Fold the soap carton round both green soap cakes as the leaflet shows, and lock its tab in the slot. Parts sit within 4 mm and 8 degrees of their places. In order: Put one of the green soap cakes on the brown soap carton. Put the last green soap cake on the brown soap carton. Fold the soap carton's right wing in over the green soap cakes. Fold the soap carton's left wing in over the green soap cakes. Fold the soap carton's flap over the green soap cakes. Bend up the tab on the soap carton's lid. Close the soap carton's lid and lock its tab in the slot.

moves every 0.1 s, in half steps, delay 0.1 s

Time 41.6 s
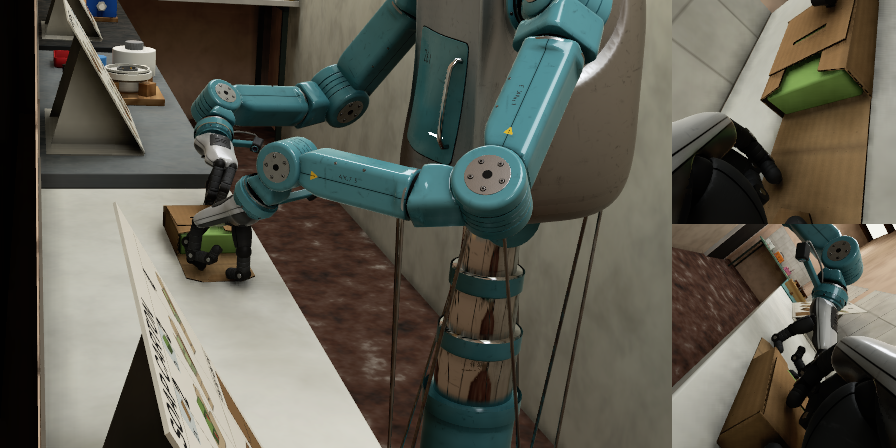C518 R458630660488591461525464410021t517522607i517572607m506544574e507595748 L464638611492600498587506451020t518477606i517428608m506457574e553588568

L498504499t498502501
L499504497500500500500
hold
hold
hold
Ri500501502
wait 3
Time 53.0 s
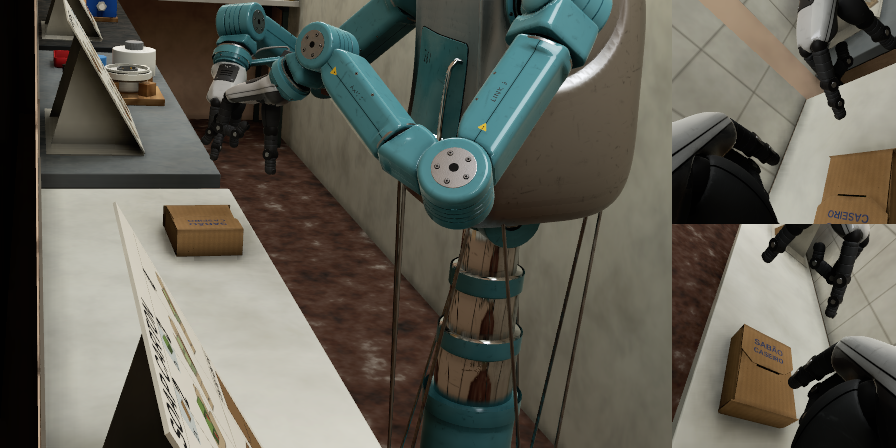C518 R460607681498600496481496402072t515488623i515606624m506544574e501585762 L469598637480598504585520452072t515512623i515395624m506457574e542587575

hold
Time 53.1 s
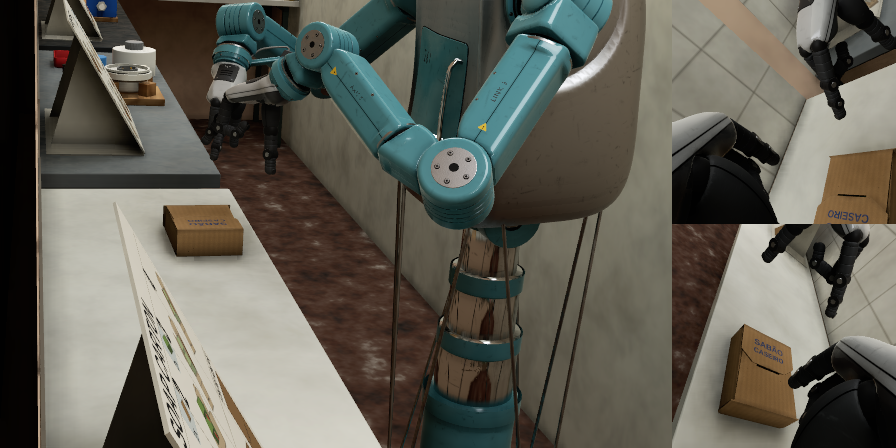C518 R460607681498600496481496402072t515488623i515606624m506544574e501585762 L469598637480598504585520452072t515512623i515395624m506457574e542587575

hold
hold
hold
hold
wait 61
done
